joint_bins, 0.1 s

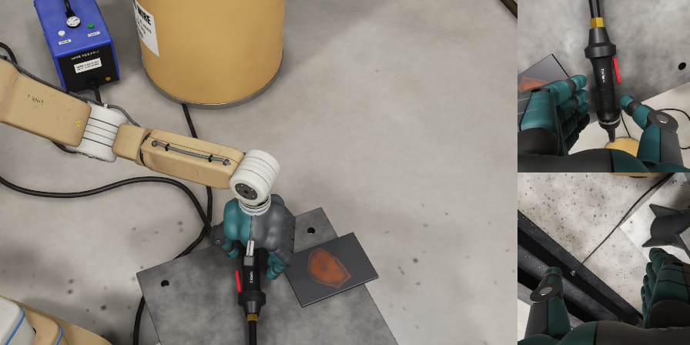R joints 50 13 56 14 -101 -83, 662 -242 696, 0 0 -100, 0 100 0, 156, tips 0 -96 181, 43 93 184, 14 93 184, -14 93 184, -43 93 184. L joints 22 30 83 30 -101 20, 515 404 628, -1 -1 -100, -95 -30 1, 60, tips 0 44 180, 43 -42 183, 14 -42 183, -14 -42 183, -43 -42 183. Torso joints 399. Camera 790 -271 1923, -21 54 -81, 93 38 1

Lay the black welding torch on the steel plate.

128 128 128 128 128 128 255 128 128 128 128 128 128 128 128 128 128 128 128 128 128 128 128 126 123 125 133 126 100 128 128 128 128 128 128 128 128 128 128 128 128 128 128 128 128
